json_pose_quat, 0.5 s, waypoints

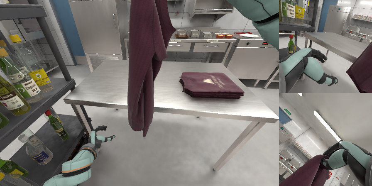R 605 49 601, 89 -1 -46, 46 0 89, 0, tips 13 37 102, 17 49 105, 5 48 105. L 488 214 27, 70 -52 -50, -59 -80 0, 56, tips 13 -5 105, 18 -73 105, 4 -74 105. Base. Head 8 25. Camera 195 14 492, 79 13 -60, 14 -99 -3
{"right": {"position": [0.605, 0.049, 0.601], "rotation": [0.368, 0.605, 0.605, 0.364], "gripper": 0.000, "thumb": [0.013, 0.037, 0.102], "index": [0.017, 0.049, 0.105], "middle": [0.005, 0.048, 0.105]}, "left": {"position": [0.488, 0.214, 0.027], "rotation": [0.158, 0.822, -0.270, 0.476], "gripper": 0.056, "thumb": [0.013, -0.005, 0.105], "index": [0.018, -0.073, 0.105], "middle": [0.004, -0.074, 0.105]}, "base": [0.000, 0.000, 0.000], "head": [0.140, 0.436]}

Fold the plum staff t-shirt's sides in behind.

{"right": {"position": [0.605, 0.048, 0.602], "rotation": [0.368, 0.606, 0.604, 0.364], "thumb": [0.017, 0.063, 0.086], "index": [0.017, 0.027, 0.094], "middle": [0.004, 0.037, 0.099]}, "left": {"position": [0.513, 0.209, 0.031], "rotation": [0.206, 0.790, -0.352, 0.458], "gripper": 0.064, "thumb": [0.013, 0.000, 0.105], "index": [0.018, -0.078, 0.105], "middle": [0.004, -0.078, 0.105]}, "head": [0.141, 0.436]}
